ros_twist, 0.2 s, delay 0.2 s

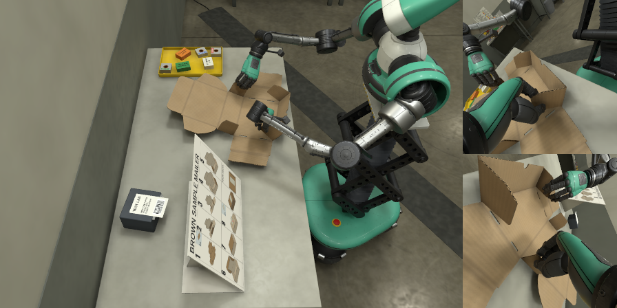R 566 -161 65, 45 -6 -89, 3 100 -5, 0, tips 15 40 124, 20 53 125, 2 50 125, -13 47 122, -27 49 109. L 483 87 52, -1 -1 -100, 33 94 -1, 0, tips 17 -45 121, 23 -55 127, 7 -57 127, -12 -43 119, -27 -49 109. Base. Camera 618 1160 1208, 0 -63 -77, -100 0 0

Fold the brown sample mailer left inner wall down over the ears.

right_twist: {linear: {x: -0.038, y: 0.006, z: -0.006}, angular: {x: -0.02, y: -0.22, z: 0.01}}
right_gripper: {position: 0.000}
right_thumb: {thumb_x: 0.000, thumb_y: 0.000, thumb_z: 0.000}
right_index: {index_x: 0.000, index_y: 0.000, index_z: 0.000}
right_middle: {middle_x: 0.000, middle_y: 0.000, middle_z: 0.000}
right_ring: {ring_x: 0.000, ring_y: 0.000, ring_z: 0.000}
right_little: {little_x: 0.000, little_y: 0.000, little_z: 0.000}
left_twist: {linear: {x: 0.013, y: -0.004, z: -0.026}, angular: {x: 0.00, y: 0.00, z: 0.00}}
left_gripper: {position: 0.000}
left_thumb: {thumb_x: 0.000, thumb_y: 0.000, thumb_z: 0.000}
left_index: {index_x: 0.000, index_y: 0.000, index_z: 0.000}
left_middle: {middle_x: 0.000, middle_y: 0.000, middle_z: 0.000}
left_ring: {ring_x: 0.000, ring_y: 0.000, ring_z: 0.000}
left_little: {little_x: 0.000, little_y: 0.000, little_z: 0.000}
cmd_vel: {linear: {x: 0.000, y: 0.000}, angular: {z: 0.00}}
